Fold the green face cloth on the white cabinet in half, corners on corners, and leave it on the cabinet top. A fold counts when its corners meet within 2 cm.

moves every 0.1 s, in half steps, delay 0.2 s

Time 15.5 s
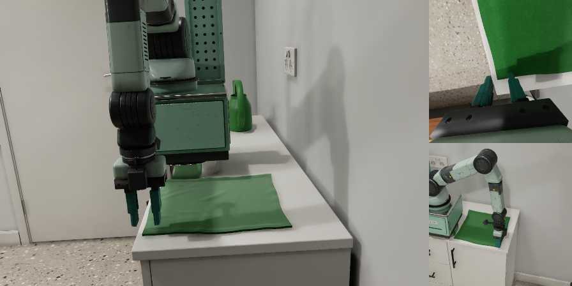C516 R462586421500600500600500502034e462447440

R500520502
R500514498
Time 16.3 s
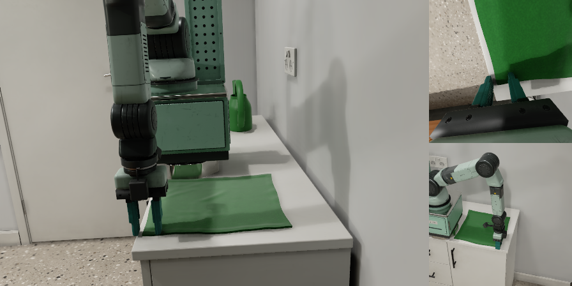C516 R462591421500600500600500503033e462452437

R506504501500500500492
R508504501
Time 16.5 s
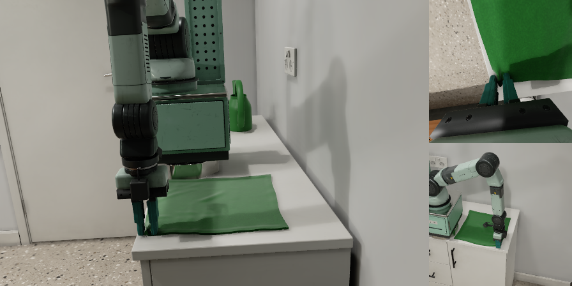C516 R462591421500600500600500503016e463452437

R506504501
R508504501
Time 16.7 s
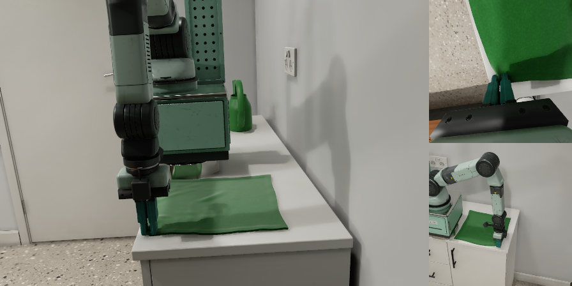C516 R463591421500600500600500502008e463452437

R508504501
R508504501
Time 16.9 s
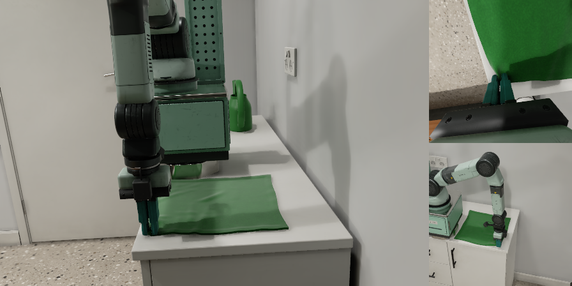C516 R463591421500600500600500502008e464452437

hold
R502504502
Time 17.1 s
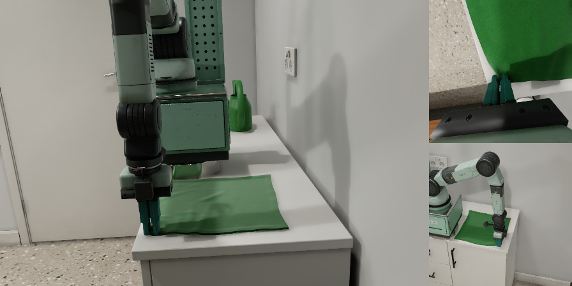C516 R464591421500600500600500503008e464452437

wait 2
R509492503
R519478503
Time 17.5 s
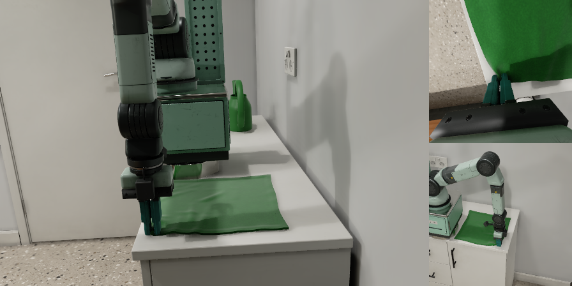C516 R465591421500600499600500503008e465452437

R529460501500500502495
R537444502501502504500
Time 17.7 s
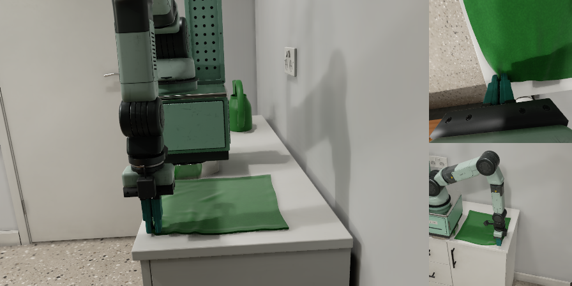C516 R466589421500600500600500503007e465451438

R549436502501502506500
R560430504501502508500
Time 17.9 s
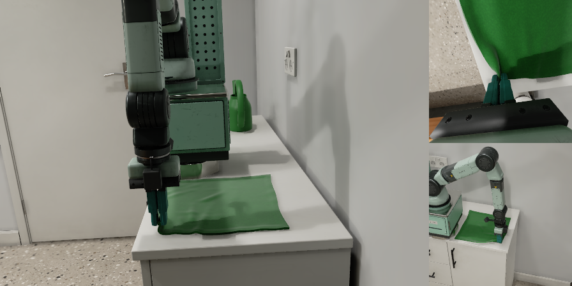C516 R469584421499600500600501502007e469448440

R566434505500502510500
R574440506500502510500
